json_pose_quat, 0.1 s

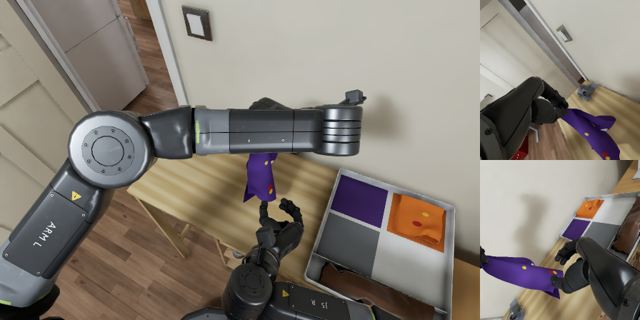R 441 -44 1061, 71 60 -36, 54 -80 -26, 29, tips 15 25 124, 23 69 125, 6 69 125, -10 40 66, -21 39 60. L 538 40 1172, 11 32 -94, -30 -89 -34, 0, tips 15 -41 125, 24 -51 126, 7 -47 125, -10 -43 56, -22 -41 51. Base. Camera 182 -123 1613, 50 31 -81, 47 -88 -5
{"right": {"position": [0.441, -0.044, 1.061], "rotation": [0.266, -0.808, -0.170, -0.498], "gripper": 0.029, "thumb": [0.015, 0.025, 0.124], "index": [0.023, 0.069, 0.125], "middle": [0.006, 0.069, 0.125], "ring": [-0.010, 0.040, 0.066], "little": [-0.021, 0.039, 0.060]}, "left": {"position": [0.538, 0.040, 1.172], "rotation": [0.171, -0.972, 0.161, -0.026], "gripper": 0.000, "thumb": [0.015, -0.041, 0.125], "index": [0.024, -0.051, 0.126], "middle": [0.007, -0.047, 0.125], "ring": [-0.010, -0.043, 0.056], "little": [-0.022, -0.041, 0.051]}, "base": [0.000, 0.000, 0.000]}

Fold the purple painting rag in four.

{"right": {"position": [0.442, -0.041, 1.061], "little": [-0.021, 0.039, 0.059]}, "left": {"position": [0.538, 0.042, 1.172], "thumb": [0.016, -0.058, 0.119], "index": [0.021, -0.041, 0.122], "middle": [0.006, -0.041, 0.121], "little": [-0.021, -0.041, 0.051]}}
